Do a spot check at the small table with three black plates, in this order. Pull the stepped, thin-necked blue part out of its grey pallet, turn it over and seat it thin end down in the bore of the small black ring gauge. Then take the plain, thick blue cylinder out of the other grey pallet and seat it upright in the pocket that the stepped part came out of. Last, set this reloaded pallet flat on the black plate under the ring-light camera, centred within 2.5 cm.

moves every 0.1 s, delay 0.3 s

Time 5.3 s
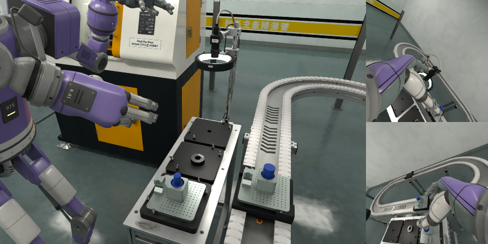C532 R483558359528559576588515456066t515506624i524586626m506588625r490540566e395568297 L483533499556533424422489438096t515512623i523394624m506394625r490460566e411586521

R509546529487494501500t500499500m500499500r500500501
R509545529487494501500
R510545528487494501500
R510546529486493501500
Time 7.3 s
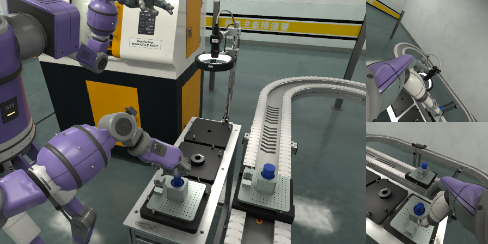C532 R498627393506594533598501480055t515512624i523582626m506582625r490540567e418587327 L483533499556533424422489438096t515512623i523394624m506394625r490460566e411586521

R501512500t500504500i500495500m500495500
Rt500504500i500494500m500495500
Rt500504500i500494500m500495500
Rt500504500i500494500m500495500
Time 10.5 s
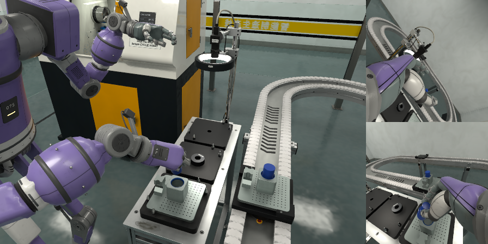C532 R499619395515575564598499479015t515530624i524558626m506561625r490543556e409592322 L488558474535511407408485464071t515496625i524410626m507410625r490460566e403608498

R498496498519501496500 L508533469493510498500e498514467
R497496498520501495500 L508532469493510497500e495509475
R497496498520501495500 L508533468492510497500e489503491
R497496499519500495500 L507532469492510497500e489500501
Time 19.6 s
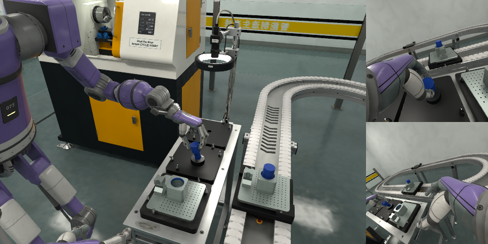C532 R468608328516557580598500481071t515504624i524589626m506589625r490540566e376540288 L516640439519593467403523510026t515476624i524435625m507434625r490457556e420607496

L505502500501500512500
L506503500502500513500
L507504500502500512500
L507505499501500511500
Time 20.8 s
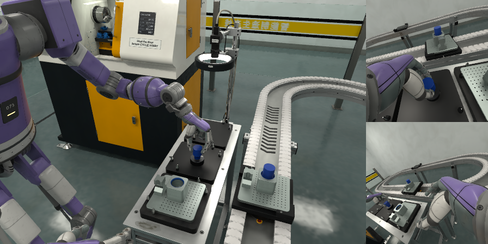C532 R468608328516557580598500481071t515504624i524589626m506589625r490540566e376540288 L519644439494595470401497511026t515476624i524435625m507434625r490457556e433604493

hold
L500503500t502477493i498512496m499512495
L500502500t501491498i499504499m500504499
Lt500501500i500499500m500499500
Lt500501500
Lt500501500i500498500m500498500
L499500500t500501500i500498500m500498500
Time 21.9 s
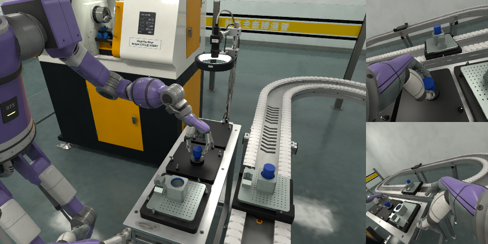C532 R468608328516557580598500481071t515504624i524589626m506589625r490540566e376540288 L519644439494595470401497510034t515479624i524431625m507430626r490457556e432604493

L511461492495493499500r500501505
L521461485494492499500t500505500r500501504
L533473477493492499500i500498500r500501503
L540488472493492499500
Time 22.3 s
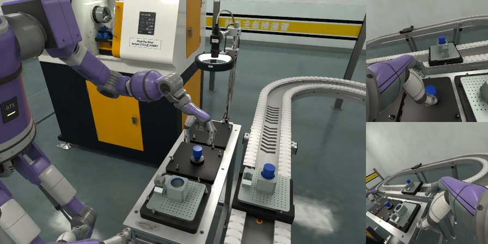C532 R468608328516557580598500481071t515504624i524589626m506589625r490540566e376540288 L522627437499593462400499500070t515496625i523411625m507411626r490459564e434603493

L544496468493491499500
L545499468494491498500
L545500468494491498500
L544501468494491498500
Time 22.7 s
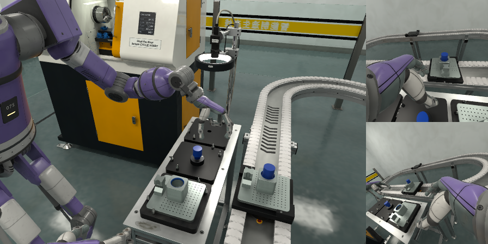C532 R468608328516557580598500481071t515504624i524589626m506589625r490540566e376540288 L537622426504589454401499489072t515497625i524410625m507410626r490460566e446602480

L539501472494492498500
L534501475495493498500
L527501481497494498500
L521501485498495498500
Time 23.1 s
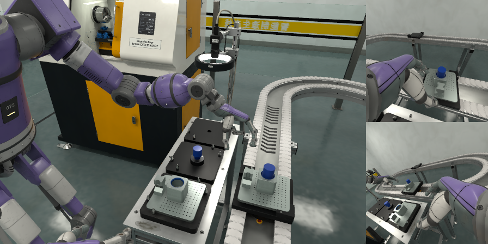C532 R468608328516557580598500481071t515504624i524589626m506589625r490540566e376540288 L555622413511584448402499478072t515497625i524410625m507410626r490460566e457597463

L512501491
hold
L500501500
hold
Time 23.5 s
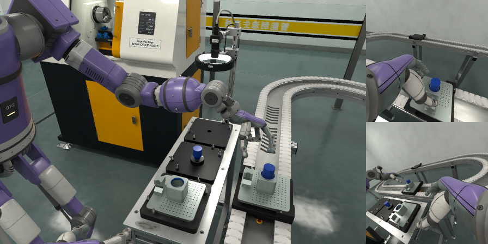C532 R468608328516557580598500481071t515504624i524589626m506589625r490540566e376540288 L564622406516582445404500472072t515497625i524410625m507410626r490460566e462591454

hold
hold
L509504494499500500500t500495500i500505500m500506500
L517509488t500489500i500511500m500511500
L519515485t500489500i500512500m500512500
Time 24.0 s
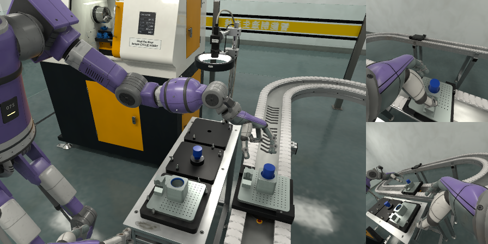C532 R468608328516557580598500481071t515504624i524589626m506589625r490540566e376540288 L564622406516582445404500471071t515496625i524410625m507410626r490460566e462591454

L515521488t500489500i500512500m500512500
L509521493t500490500i500512500m500513500
L503518498t500491500i500512500m500513500
L501511500t500490500i500513500m500513500
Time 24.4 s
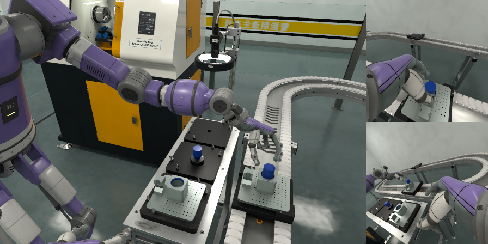C532 R468608328516557580598500481071t515504624i524589626m506589625r490540566e376540288 L570628401516582445404500472046t515485625i524423626m507424626r490460566e468581445

Li500511500m500501500
Lt500490497i499502498m499504497r500500499
Lt501479494i498506497m499509495r500500497
Lt502471490i498511495m499514494
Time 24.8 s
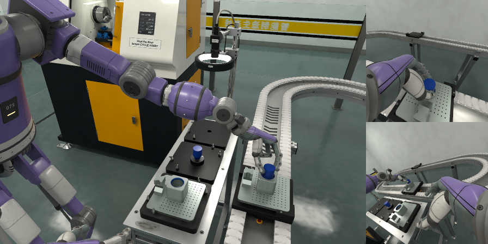C532 R468608328516557580598500481071t515504624i524589626m506589625r490540566e376540288 L571632401516582445404500472029t516479625i524435627m507434627r490460566e470577442

Lt501481494i499508497m500510496r500500497
Lt501483495r500500497
hold
Lr500500497
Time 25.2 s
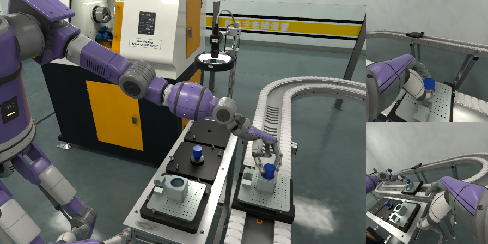C532 R468608328516557580598500481071t515504624i524589626m506589625r490540566e376540288 L571633401516582445404500472027t516476624i524434625m506434625r490460563e470577442

hold
Lt500482496m499509497r500499497
hold
hold
Li499507498r500499499
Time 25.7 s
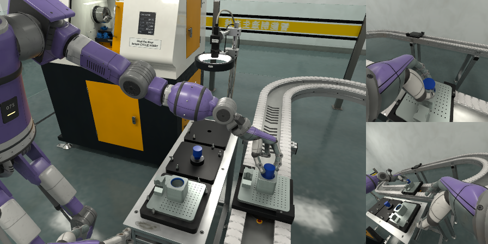C532 R468608328516557580598500481071t515504624i524589626m506589625r490540566e376540288 L571633401516582445404500472028t516477624i524434625m506434625r490460558e470577442

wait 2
L500491500r500499499
L500481500
L498470500
L494467499500499500500
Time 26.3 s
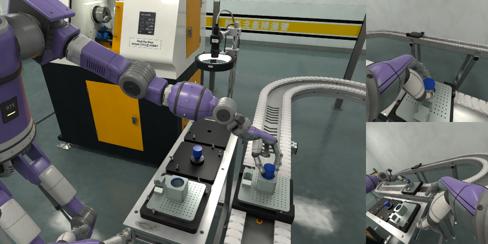C532 R468608328516557580598500481071t515504624i524589626m506589625r490540566e376540288 L571632401516582445404500471028t515477624i524434625m506434625r490458556e470578443

L482474498500495500500t501479494i499509498m500510496
L469484498500490500500t501476493i499510497m500512495e479533518
L457493496500486501500t501473492i498511497m500513495e474536519
L450496495499484500500t502474492e471534512
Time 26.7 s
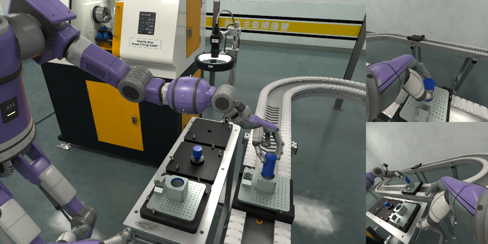C532 R468608328516557580598500481071t515504624i524589626m506589625r490540566e376540288 L568619400518582446405500468027t515477624i524434625m506434625r490457556e466585447

L445500494499482500500e470531508
L445499494500481500500e473524504
L445500494500481501500e479518503
L444499494500481501500e483513502
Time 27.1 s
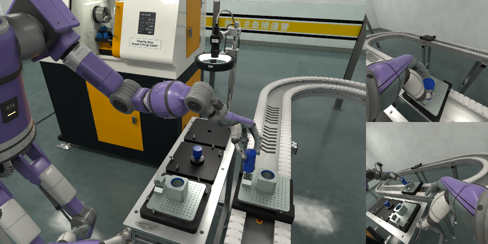C532 R468608328516557580598500481071t515504624i524589626m506589625r490540566e376540288 L549617399531581451415500447027t515476624i523434625m506434625r490457556e454600453

L444500494500481501500e485511498
L445500494500481501500e482511488
L445501494500481501500e479512481
L448501494501482501500e476512477
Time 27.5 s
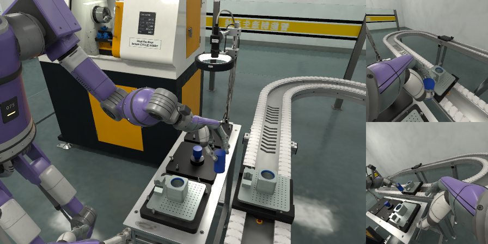C532 R468608328516557580598500481071t515504624i524589626m506589625r490540566e376540288 L527616398543581461432500426027t515476624i523434625m506434625r490457556e446606454

L457508495501484501500e474511477
L468517495500486501500
L481523496500489501500
L491522498501491500500
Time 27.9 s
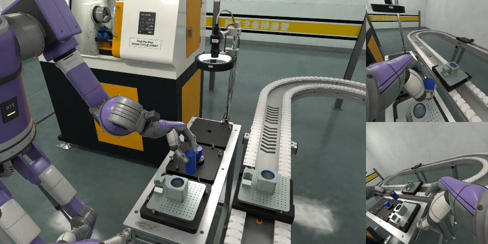C532 R468608328516557580598500481071t515504624i524589626m506589625r490540566e376540288 L506617397551581473453500412027t515476624i523434625m506434625r490457556e436611446

L497516499501494500500
hold
hold
L500500500
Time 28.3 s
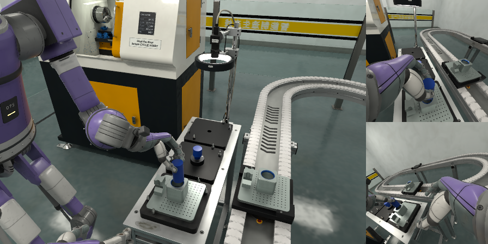C532 R468608328516557580598500481071t515504624i524589626m506589625r490540566e376540288 L500626396554582480466500406027t515476624i523434625m506434625r490457556e430613442

hold
L500501500501500502500
L500503499504500504500
L500504499504501504500
L500505499502501503500
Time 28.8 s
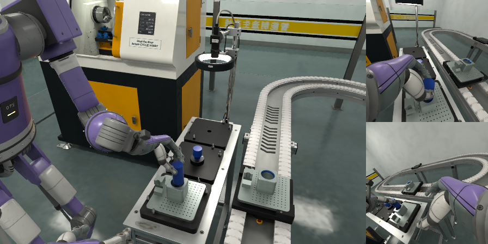C532 R468608328516557580598500481071t515504624i524589626m506589625r490540566e376540288 L500626396553583482466501406027t515476624i523434625m506434625r490457556e430613442

L500506501
L500506500
L500505500
L500505500
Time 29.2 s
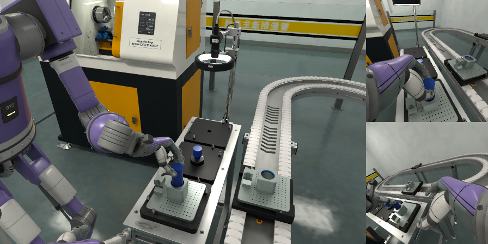C532 R468608328516557580598500481071t515504624i524589626m506589625r490540566e376540288 L500628396550585484465502406027t515476624i523434625m506434625r490457556e431612441

L500505500
L500506500
L500506500
L500506500
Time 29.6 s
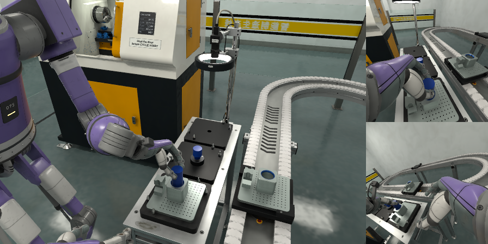C532 R468608328516557580598500481071t515504624i524589626m506589625r490540566e376540288 L500631396550585484465502406027t515476624i523434625m506434625r490457556e430613441

L500505500
L500505500
L500505500
L500505500e501500503
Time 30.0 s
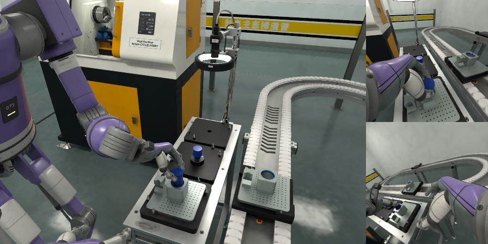C532 R468608328516557580598500481071t515504624i524589626m506589625r490540566e376540288 L501633396550585484465502406027t515476624i523434625m506434625r490457556e429613441

L500506500e501500503
L500506500e500501502
L499504500
L499503500
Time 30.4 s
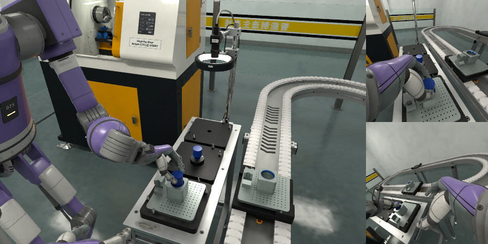C532 R468608328516557580598500481071t515504624i524589626m506589625r490540566e376540288 L501635396550585484465502406027t515476624i523434625m506434625r490457556e429613442

L500500500500500500500
hold
hold
hold
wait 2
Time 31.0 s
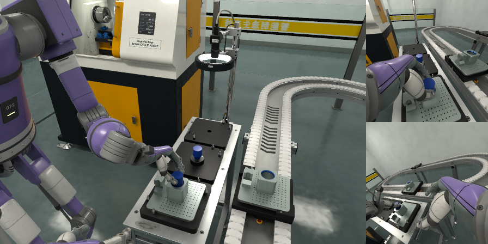C532 R468608328516557580598500481071t515504624i524589626m506589625r490540566e376540288 L500636396550585484465502406027t516476624i523434625m506434625r490457556e429614442

Lt500479493i499511497
Lt500485498i499501501m500508497r500501502
Lt499502502i501482503m500493501r500506520
Lt499521502i499469501m499479502r498489553
Lt499535498i498470498m499465500r497447562
Lt500531497i497481497m498472500r497430541
Lm498484499
Li499496499m499492498r501482499
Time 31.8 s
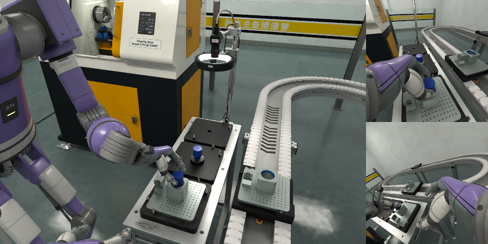C532 R468608328516557580598500481071t515504624i524589626m506589625r490540566e376540288 L500636396550585484465502406058t515488626i523410628m506420627r489459596e429614442

Li500496499r500494499
L499501500t500493501i500505500m500501499r500502499
L496505500500500499500t500489501i500512501m500509500r500508499
L494509500499500498500t500487501i500514501m500513501r500511500
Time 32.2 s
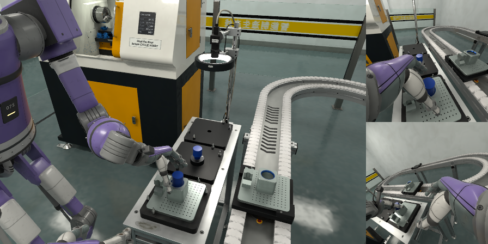C532 R468608328516557580598500481071t515504624i524589626m506589625r490540566e376540288 L500636396550585484465502406096t515512623i521396625m504394625r488395622e429614442

L495514501498500498500t500487500i500512500m500513500r500512500
L497516501497500498500t500488500i500511500m500512500r500512500
L499516501498500498500t500487500i500510500m500512500r500512500
L500513500499500498500t500487500i500511500m500512500r500512500
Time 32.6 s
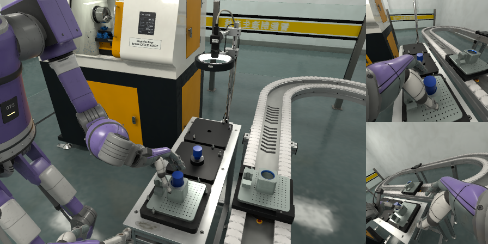C532 R468608328516557580598500481071t515504624i524589626m506589625r490540566e376540288 L499638396552584483466502406077t515499624i521409626m504405626r487404622e427615443

L499508500499500499500t500489500i500511500m500512500r500512500
L499503500t500502500i500499500m500509500r500512500
Lt500490499i500506499m500502499r500502500
Lt501476496i499513498m500504498
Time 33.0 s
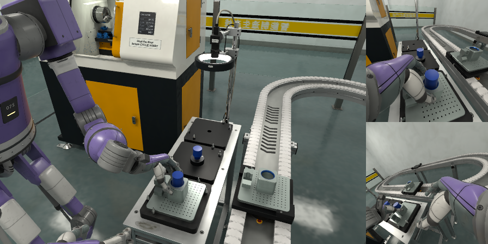C532 R468608328516557580598500481071t515504624i524589626m506589625r490540566e376540288 L499644396554582481466501406052t515487625i521420626m504419626r488420622e425616444

Lt501467492i499518496m500507497r500496500
Lm500509498r500501500
Lt501468492i500521496m500512498r500505499
Lt501469492
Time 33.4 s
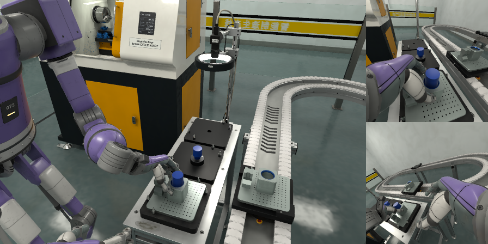C532 R468608328516557580598500481071t515504624i524589626m506589625r490540566e376540288 L498645396554582480466500406051t516486624i521420626m504420625r487425622e424616445

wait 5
L500493500
L500485500
L501475500
L501466501e509496499
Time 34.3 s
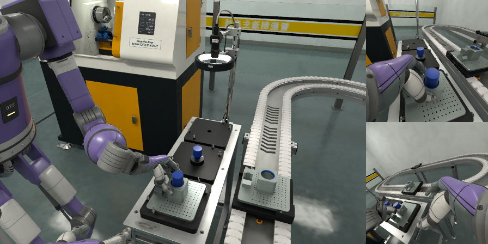C532 R468608328516557580598500481071t515504624i524589626m506589625r490540566e376540288 L498644396553582481466500406050t516485624i521420625m504420626r487426621e424616444

L501457506500500499500e512496502
L504457514e513496506
L509466527e511498516
L513477540t505467492i499519496r501503500e509499527
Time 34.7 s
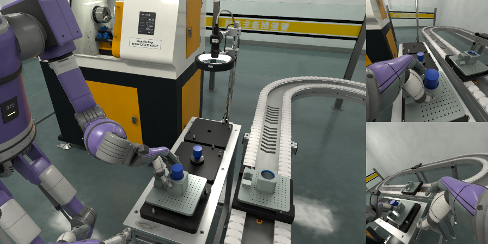C532 R468608328516557580598500481071t515504624i524589626m506589625r490540566e376540288 L499633397554582481466500406050t513486624i521421625m504420626r487426621e427615444

L516486548e506500535
L517493550e503500538
L517497550e495501533
L517497551t506467492r501504499e490502528
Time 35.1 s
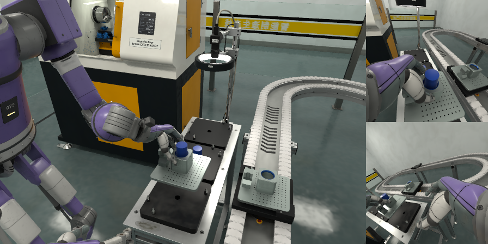C532 R468608328516557580598500481071t515504624i524589626m506589625r490540566e376540288 L504623412554582480466500406050t513486624i521421625m504420626r487426622e431614454

L517497552e492500529
L517497552e496497533
L517496552e498494534
L516497551e498492533
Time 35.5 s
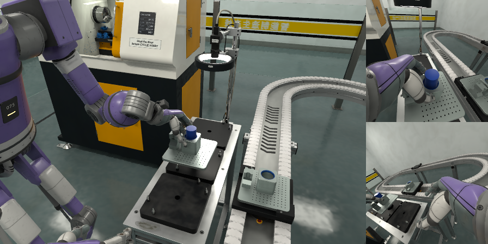C532 R468608328516557580598500481071t515504624i524589626m506589625r490540566e376540288 L512623433553582480465500406050t514486624i521421625m504421626r487426621e429615467

L516497550e498491532
L516497550e499490530
L517496552e499489529
L516497550e499488526
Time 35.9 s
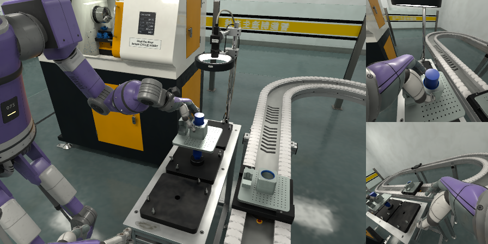C532 R468608328516557580598500481071t515504624i524589626m506589625r490540566e376540288 L519623454553582480465500406050t514486624i521421625m504421626r487426621e428612481

L517498551e499487525
L516503549e498488522
L513512541t506467492r500503500e497492516
L509520533e496496510
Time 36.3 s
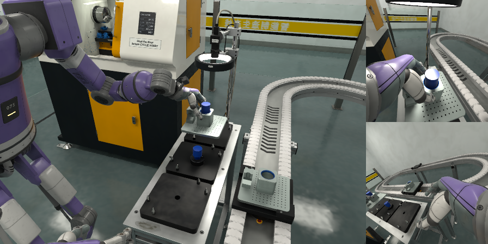C532 R468608328516557580598500481071t515504624i524589626m506589625r490540566e376540288 L527623475554582480466500406050t514486624i521421625m504421626r488426621e427607492

L505525521e495499504
L503523514e497501501
L501519507e498502498
L500515504e498502497
